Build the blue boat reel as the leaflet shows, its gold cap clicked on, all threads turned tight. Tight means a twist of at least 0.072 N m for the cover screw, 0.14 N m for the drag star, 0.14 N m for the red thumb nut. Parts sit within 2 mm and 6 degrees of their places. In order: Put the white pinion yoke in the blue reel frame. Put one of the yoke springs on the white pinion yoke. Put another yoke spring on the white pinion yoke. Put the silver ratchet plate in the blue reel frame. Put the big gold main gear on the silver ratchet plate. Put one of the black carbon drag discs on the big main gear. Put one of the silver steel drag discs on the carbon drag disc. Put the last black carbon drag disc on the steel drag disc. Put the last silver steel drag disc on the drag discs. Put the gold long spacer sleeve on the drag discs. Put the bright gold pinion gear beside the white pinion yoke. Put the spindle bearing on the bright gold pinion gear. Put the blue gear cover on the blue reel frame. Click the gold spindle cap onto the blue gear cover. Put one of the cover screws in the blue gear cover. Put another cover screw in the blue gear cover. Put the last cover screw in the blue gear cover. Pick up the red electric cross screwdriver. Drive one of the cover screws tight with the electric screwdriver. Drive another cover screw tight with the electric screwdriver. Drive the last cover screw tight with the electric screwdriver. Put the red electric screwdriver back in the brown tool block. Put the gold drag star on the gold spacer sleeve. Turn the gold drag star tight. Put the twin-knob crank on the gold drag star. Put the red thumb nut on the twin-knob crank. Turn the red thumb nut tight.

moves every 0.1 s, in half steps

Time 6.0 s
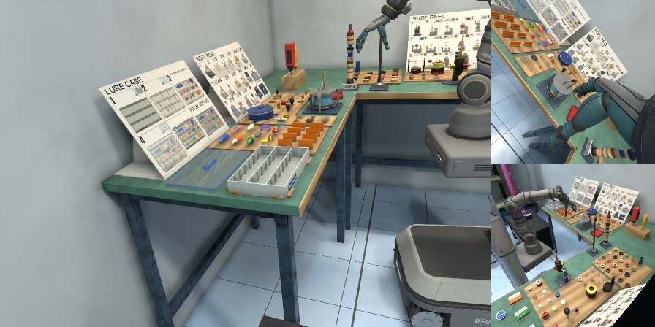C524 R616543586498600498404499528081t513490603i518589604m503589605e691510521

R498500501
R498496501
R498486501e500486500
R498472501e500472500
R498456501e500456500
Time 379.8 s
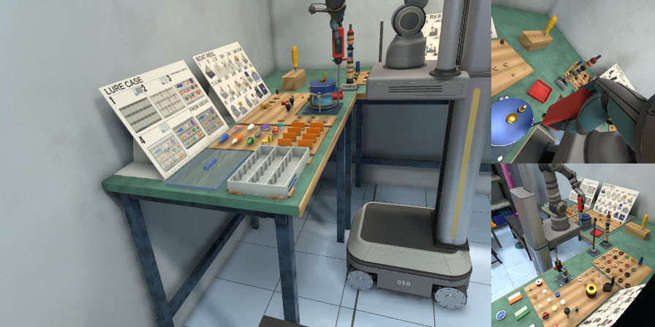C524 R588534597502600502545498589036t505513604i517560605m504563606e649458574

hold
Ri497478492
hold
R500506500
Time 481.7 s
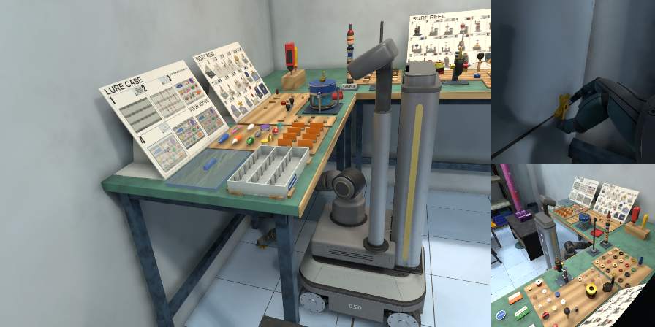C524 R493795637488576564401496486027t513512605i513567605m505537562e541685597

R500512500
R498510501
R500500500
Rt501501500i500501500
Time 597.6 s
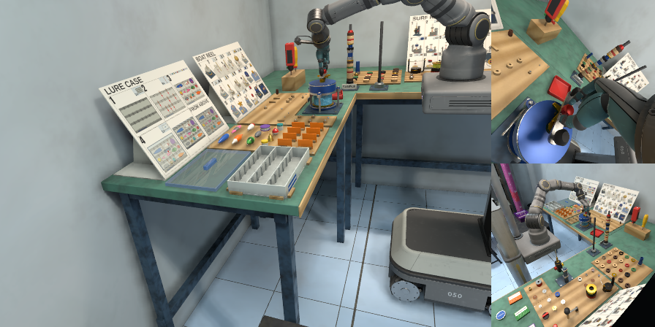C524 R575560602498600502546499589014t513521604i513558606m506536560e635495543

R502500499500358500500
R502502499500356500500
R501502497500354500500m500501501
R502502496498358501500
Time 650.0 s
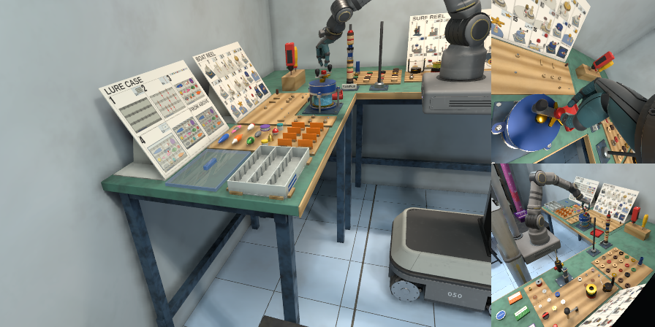C524 R574556602498600500473500596010t513522603i514553604m505537562e654477555

R501540502t500497502i499508502m500500501
hold
Rt499495501
hold
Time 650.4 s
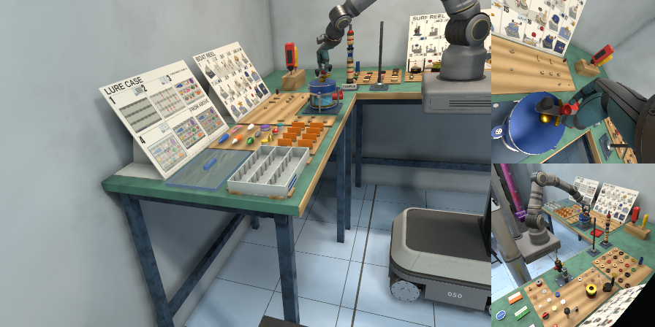C524 R574560602498600501478499597015t513520604i513559606m505537562e651479554

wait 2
R501506502
R501512502t500502500i500496499
Rt500504501i500494500
R499508503t500504500
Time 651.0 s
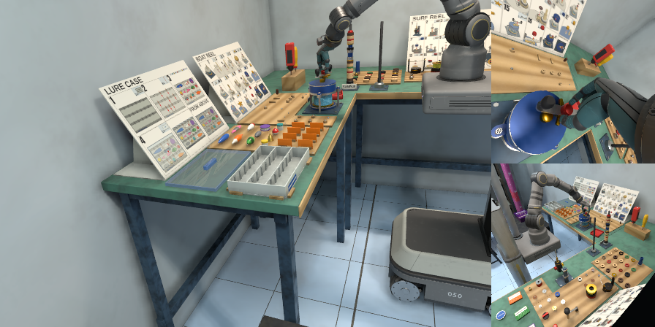C524 R574561602498600501477499597013t513521604i513556605m505537562e650479554

Rt500504500i500496500
Rt500505500i500501500
Rt501506499i501492498
Rt502519493i503479492m500500498
Rt504531485i506467483m500500497
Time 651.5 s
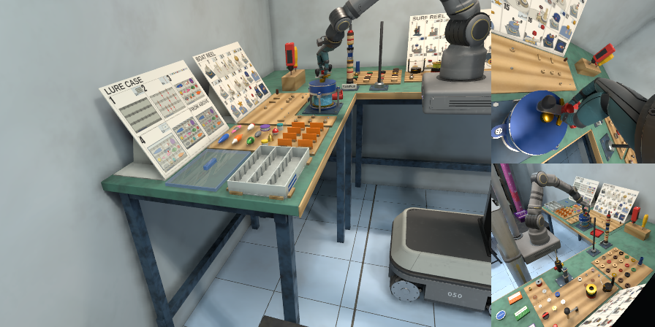C524 R574561602498600501477499597007t513525604i513553605m506537562e650479554

Rt504534482i507466480
Rt504534482i507466480m500500497
Rt506533483i507467481m500500497
hold
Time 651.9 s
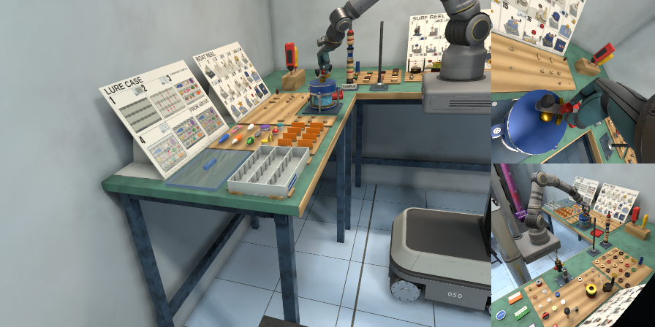C524 R575562602498600501478499597005t511527604i513551605m506537558e650479554

Rm500500497
hold
R497498499
R497498499498496501500m500500498
R497498499498478501500
R497498499498458501500
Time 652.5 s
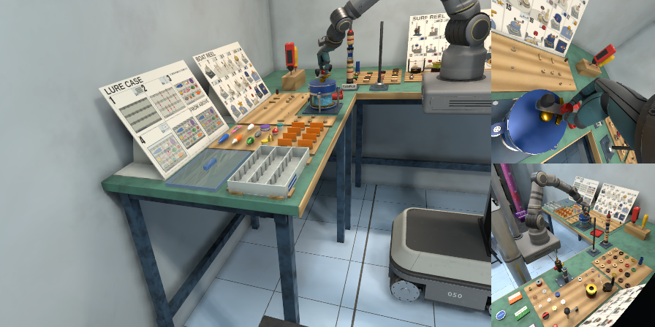C524 R575562602498600501473499596005t511526604i513551605m506537554e651479554

R497498499500442500500t507533483m500501498
R494498499500434500500
R494498499500430500500
R493498497498432501500
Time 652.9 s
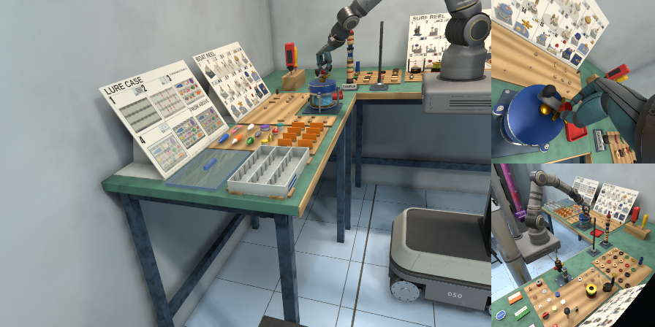C524 R575562603499600500443499582005t517527604i513551605m506538553e655476557

R493498497498448501500
hold
R491498494t499532483
hold
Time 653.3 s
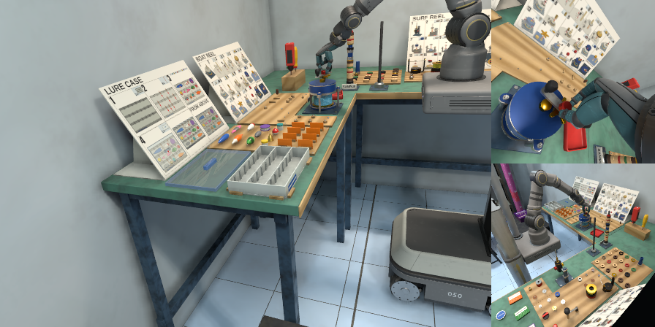C524 R574562603499600499430499572005t519527604i513550605m506538553e658475561

hold
Rt497533483
R493498493498494501500
R493498493498474501500
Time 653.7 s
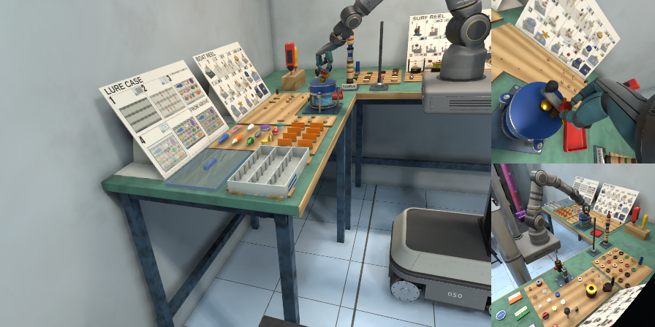C524 R574562603498600499429499571005t517527604i513551605m506538553e658475561

R493500493498450501500
R493500493498430501500
R494498495498426501500
R495498493499442503500
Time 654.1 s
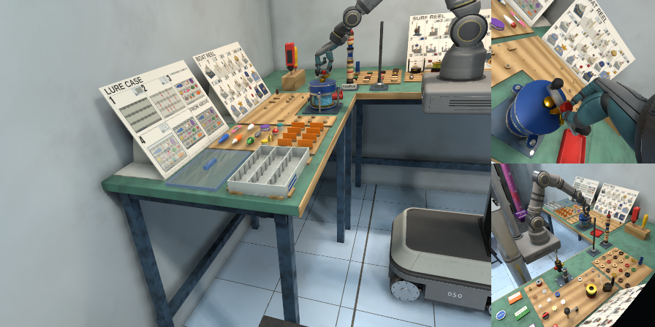C524 R573562602499600498410500544004t512528604i513551605m506538553e661474568

hold
hold
R498498494
R498498494499496498500
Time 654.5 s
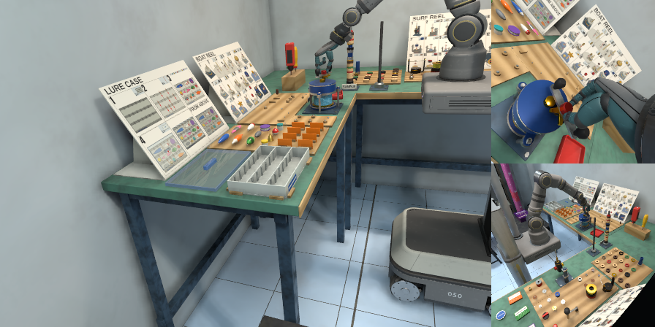C524 R573562602498600498406499535004t510528603i513551605m506538553e663475572

hold
hold
hold
R498500494500480500500
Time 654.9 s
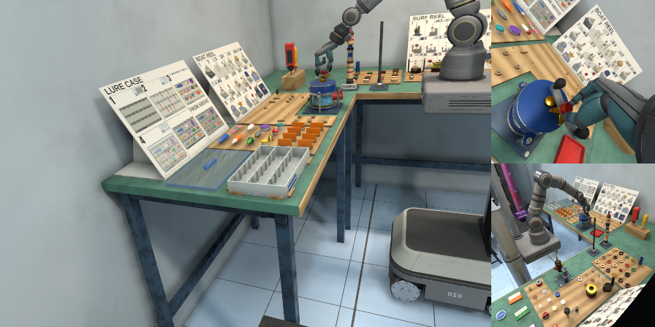C524 R573562602499600498406499534004t510528603i513551605m506538553e663475573

R501500494500460500500t507531484i507467480
R499500496499444498500
R499498496499440498500
R500498493498454501500
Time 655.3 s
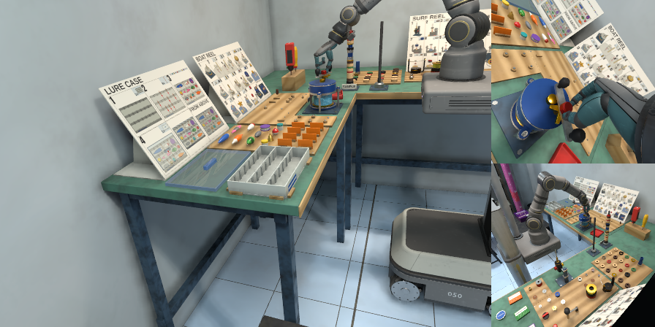C524 R573562601500600498400500509004t511528603i513551605m506538553e665476580

R500498493498470501500
R501498494498486501500
hold
hold
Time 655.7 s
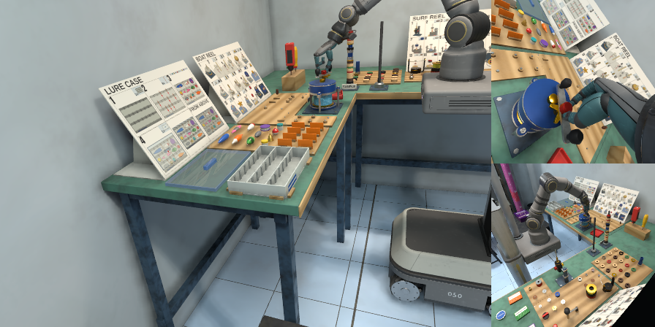C524 R572562601499600497400499501004t511528603i513551605m506538553e666478584

R503500493
hold
hold
R502498499500500500500
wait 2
Rt507531484
R500498500500500500500
hold
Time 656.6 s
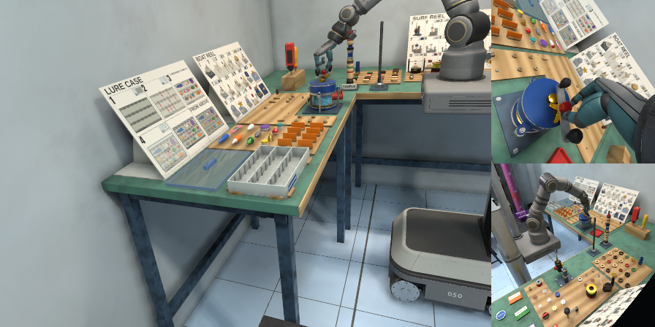C524 R573561601499600498400499501003t512528603i513550605m506538553e666478584

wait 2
Rt505530484i506470482
Rt502515495i503484494
Rt499500500i500501500
Rt500499500
Rt500499500i499501500
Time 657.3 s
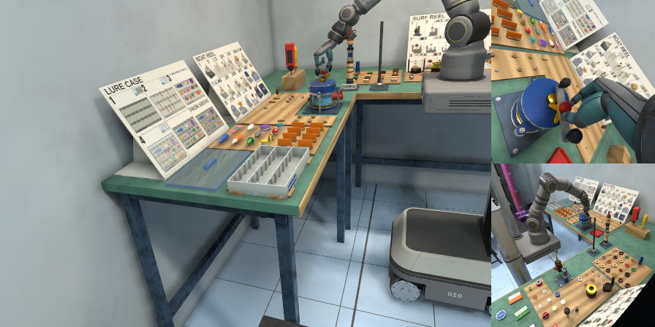C524 R573561601499600498400499501007t512526604i513552605m506538553e666478584

Rt501499500i500501500
Rt501497500i500502500
Rt501492500i500508500m500500503
Rt501491500i500509499m500499505
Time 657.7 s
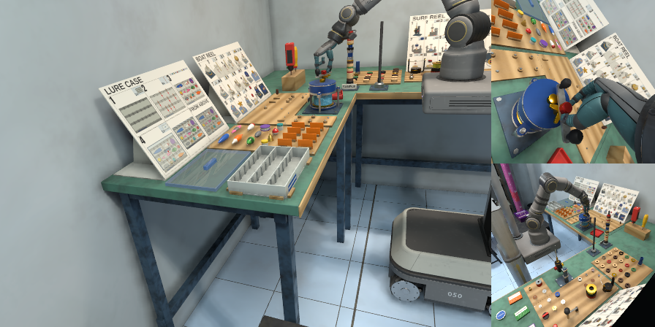C524 R573561601499600497400499501014t513521604i513557605m506538554e666478584

Rt500494500i500506500m500498507
R501500502t500498500i500502500m500499506
R502490499500498500500m499500505
R501476494
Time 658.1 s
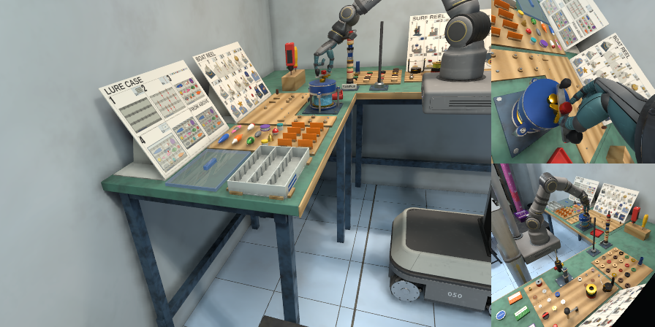C524 R573561601499600498400499501019t513517604i513561605m505537561e666478584

R501462494
R499452496m500500501
R506458505499522498500
R518472519501558497500
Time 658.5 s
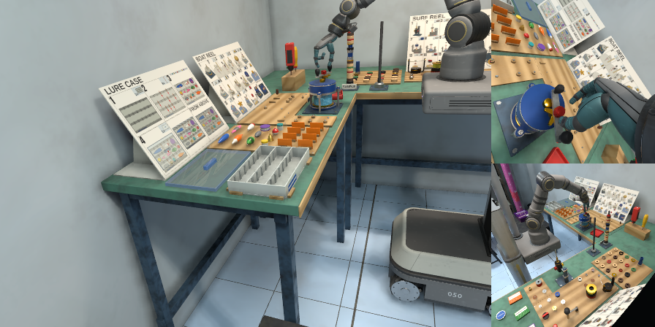C524 R573555601499600497400500505019t513517604i513561605m505537562e668476581

R529486529501590497500
R535490534500606500500
R535490537501612502500
R528490534502598503500
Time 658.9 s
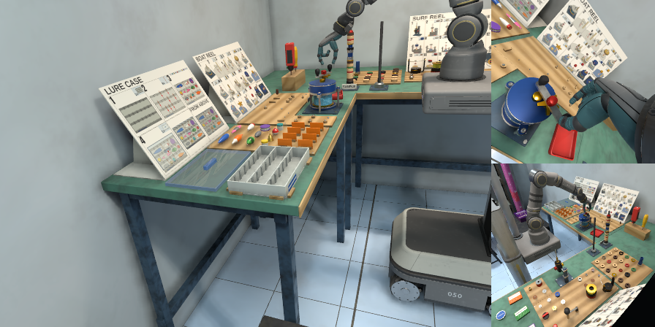C524 R579554607500600497417502556019t513517604i513561605m505537562e668472569

R517492525502566503500
R508494516
R503498508503514501500
R502500503
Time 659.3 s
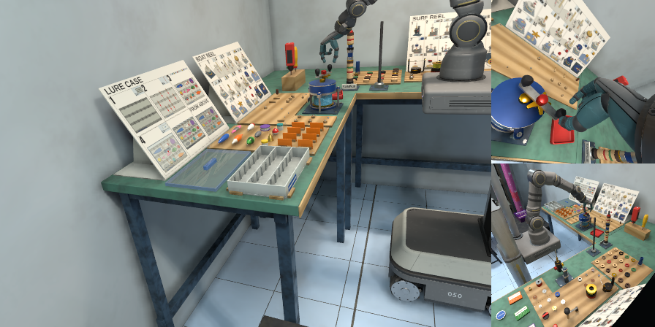C524 R581553609498600498431500572019t513517604i513561605m505537562e668472566

hold
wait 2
Ri500501500
hold
R500504500
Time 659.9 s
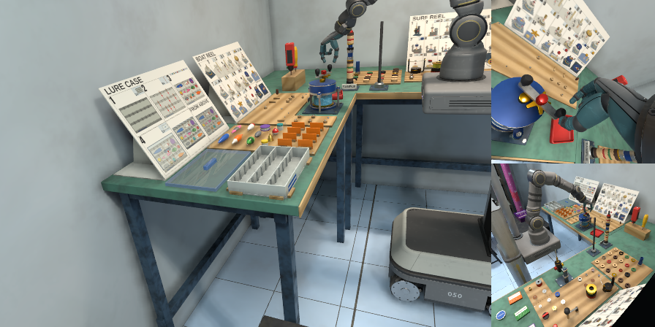C524 R581553609498600499431500572019t513517604i513562605m505537562e668472566

R501512502
R501520502
R501526502
R501528502
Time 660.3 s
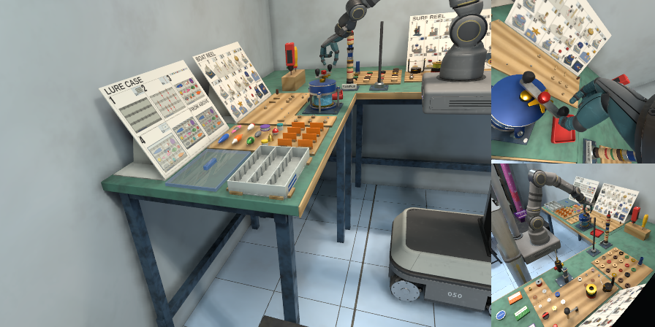C524 R581556609498600499431500572019t513517604i513562605m505537562e667472566

R501528502
R501524502
hold
R500508500
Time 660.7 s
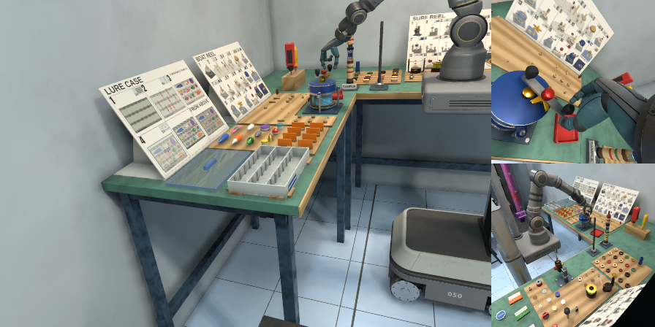C524 R581559609498600499431500572019t513517604i513562605m505537562e665473567

hold
Rt500504500i500495500
hold
Rt500504500i500495500
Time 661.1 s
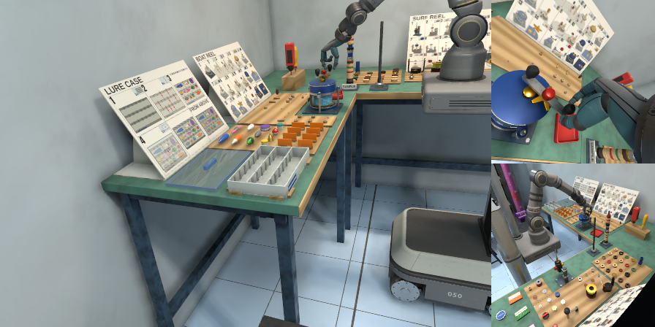C524 R581560609498600499431500572015t513520604i513558605m505537562e665473567

Rt500503500i500495500
Rt500503500i500495500
Rt500503500i500495500
Rt500503500i500495500
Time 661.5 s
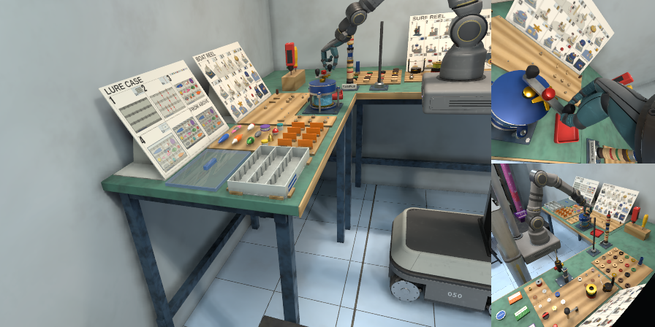C524 R581560609498600499431500572009t513524604i513554606m505537562e665473567

Rt500503500i500498500
R501500502t500503500i500500499
Rt499500500i500496499
Rt500504499i501492498m500500499
Rt500505499i501490498m500500497
hold
Rm500500497
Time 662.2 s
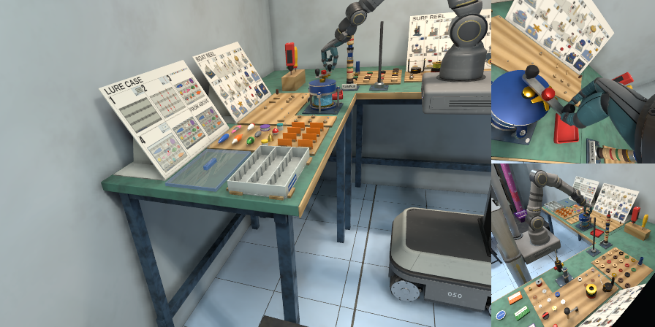C524 R581560609498600499431499572007t513525604i513551606m505537560e665473567

Rm500500497
Rt500506498
Rm500500497
hold
Rt500504499i501493498m500500497
R498500501500496500500t500505499i501492498
R496500505500484500500
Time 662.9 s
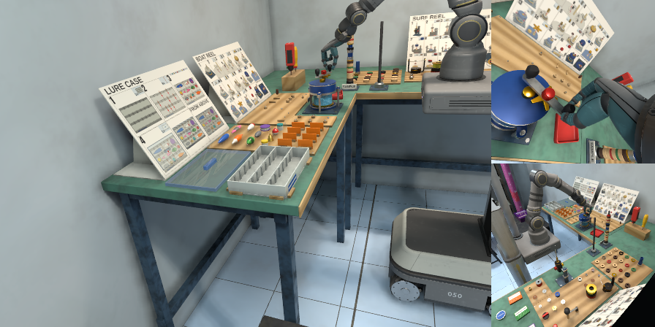C524 R581560609498600499431499572007t513525604i513551606m505537555e665473567

R493500507500474500500
R491500508498468501500t501506499i501493498
R490500510498466501500
R488500511498464501500
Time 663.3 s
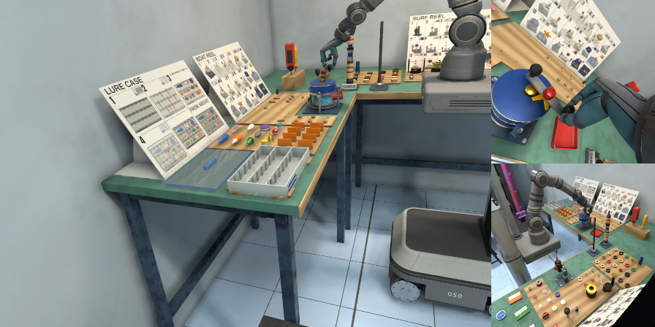C524 R580560610499600498421500561008t514523605i513549605m505537554e665473569

R486500512500464500500
R485500510500462500500t499508498i500496499
R487498509501468502500
R490498507499478503500
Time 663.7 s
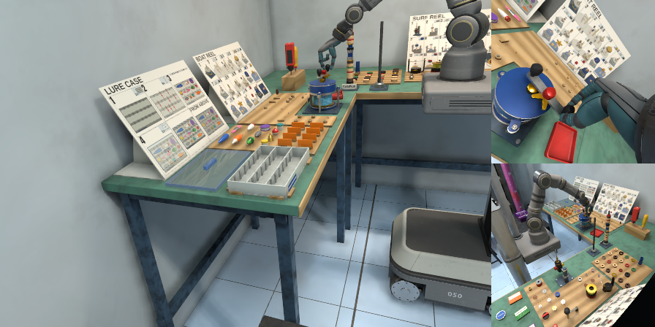C524 R578560611499600498411500545008t514523605i513550605m505537554e666474575

hold
hold
hold
hold
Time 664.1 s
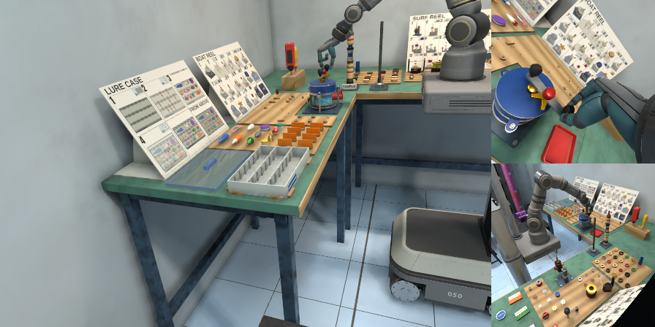C524 R577560611498600498408499540008t513523605i513549605m505537554e667475577

hold
Rt500504499i501498499
Rt500501500i500499500
Rt500499500i500501500
Rt500499500i500502500
Rt500498500i500503500
Rt500498500i500504500
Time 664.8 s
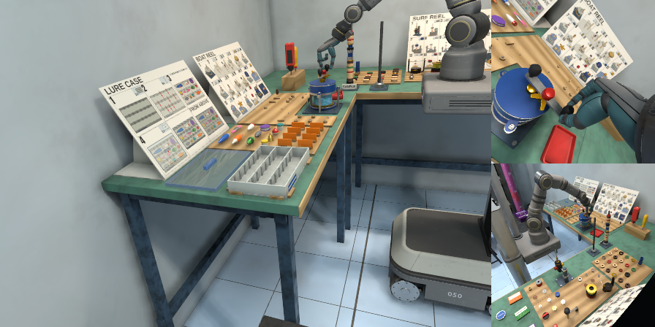C524 R577559611498600498409499540011t514520605i513551605m505537554e667475577

Rt499494499i499510500m500500502
hold
Rt499497500m500500506
Rt500501500
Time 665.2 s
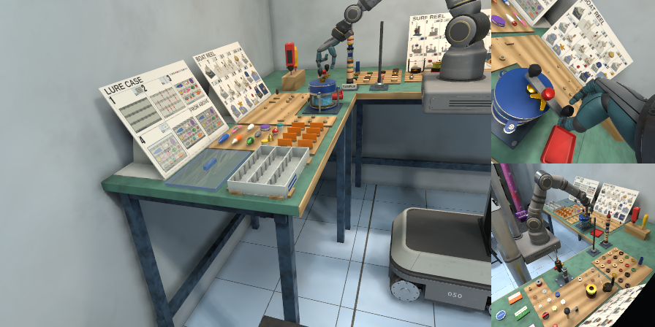C524 R577559611498600498409499540021t513515604i513560605m505537557e667475577

R500488500t500503500m500500505
R499464498m500500502
R491452480m500500502
R480460446
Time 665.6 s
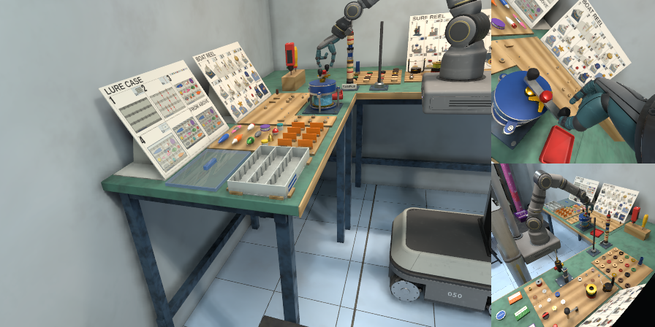C524 R577556611498600498409499540019t513518604i512561605m505537561e668474576

R472488427
R478524440
R486540466
R494536487
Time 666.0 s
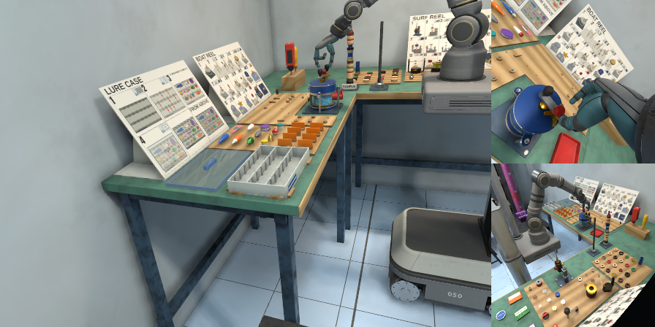C524 R573556601498600498409499541019t513518604i512561605m505537562e666474572

hold
hold
hold
hold
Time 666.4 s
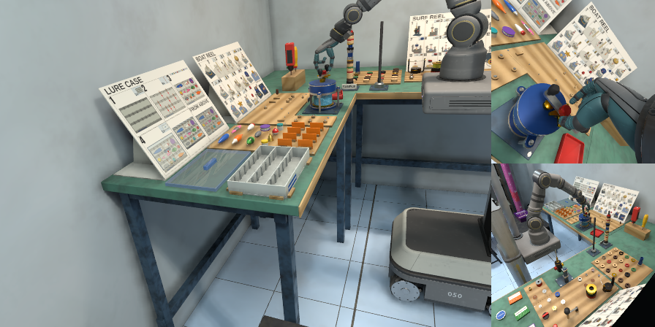C524 R573559601498600498409499540019t513518604i512561605m505537562e665474572

R501474504500504500500t499499500
R505452514500508500500
R516452535500512500500t500499500
R528472556500514500500
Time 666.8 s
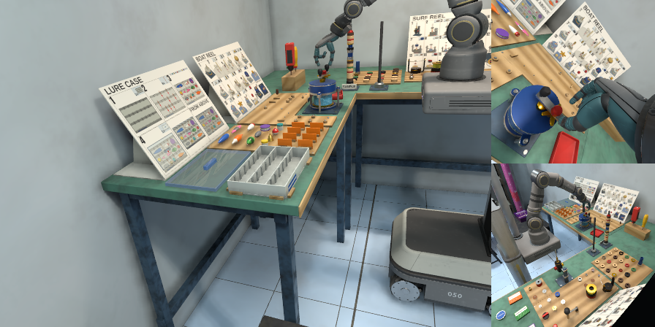C524 R574553603498600498410499544019t512517604i512561605m505537562e667473571

R529504560500514500500
R524526549500514500500
R515528529
R506520513
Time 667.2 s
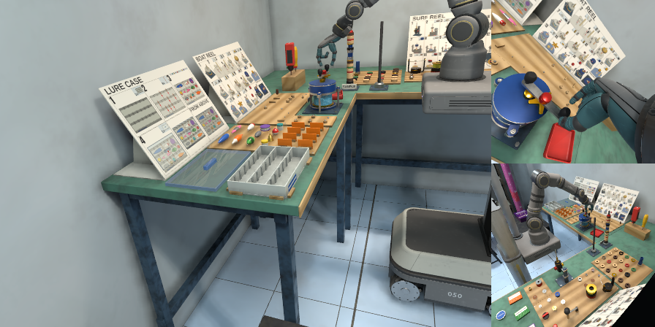C524 R578556610498600498413499550019t513517604i512561605m505537562e667473572

hold
hold
hold
hold
R501506502
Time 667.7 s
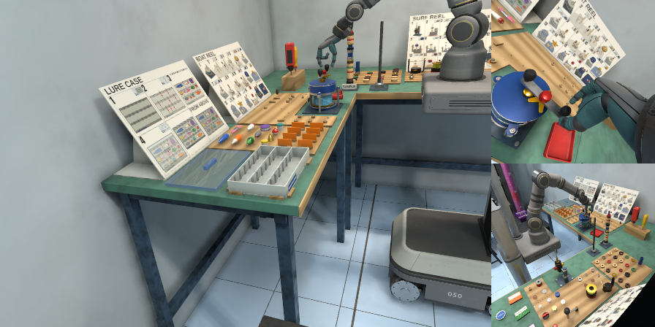C524 R578557611498600498414499550019t513517604i512561605m505537562e667473573

R501510502
R503516501
R503516501
R500512500
